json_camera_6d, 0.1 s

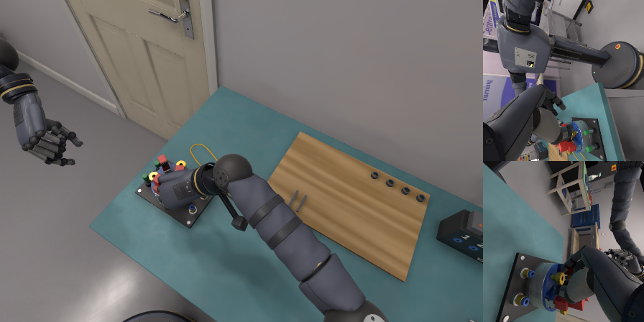R -157 75 660, -28 -2 96, -88 39 -25, 14, tips 15 27 124, 15 66 125, 7 45 63, -10 43 56, -22 41 51. L -381 -21 609, 55 44 71, 3 -86 51, 19, tips 15 -23 124, 15 -71 125, 7 -43 74, -10 -40 66, -21 -39 60. Camera 703, 2 -52 -86
{"right": {"position": [-0.157, 0.075, 0.660], "rotation": [0.374, 0.919, 0.125, -0.884, 0.394, -0.252], "gripper": 0.014, "thumb": [0.015, 0.027, 0.124], "index": [0.015, 0.066, 0.125], "middle": [0.007, 0.045, 0.063], "ring": [-0.010, 0.043, 0.056], "little": [-0.022, 0.041, 0.051]}, "left": {"position": [-0.381, -0.021, 0.609], "rotation": [-0.833, 0.265, 0.485, 0.027, -0.857, 0.515], "gripper": 0.019, "thumb": [0.015, -0.023, 0.124], "index": [0.015, -0.071, 0.125], "middle": [0.007, -0.043, 0.074], "ring": [-0.010, -0.040, 0.066], "little": [-0.021, -0.039, 0.060]}}

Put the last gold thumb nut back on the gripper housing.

{"right": {"position": [-0.153, 0.072, 0.645], "rotation": [0.374, 0.919, 0.126, -0.884, 0.394, -0.252], "gripper": 0.027, "thumb": [0.015, 0.016, 0.124], "index": [0.015, 0.077, 0.125], "middle": [0.007, 0.044, 0.068], "ring": [-0.010, 0.042, 0.058], "little": [-0.021, 0.039, 0.053]}, "left": {"position": [-0.381, -0.021, 0.609], "rotation": [-0.833, 0.265, 0.485, 0.027, -0.857, 0.514], "gripper": 0.019, "thumb": [0.015, -0.023, 0.124], "index": [0.015, -0.071, 0.125], "middle": [0.006, -0.043, 0.074], "ring": [-0.010, -0.041, 0.066], "little": [-0.021, -0.039, 0.060]}}
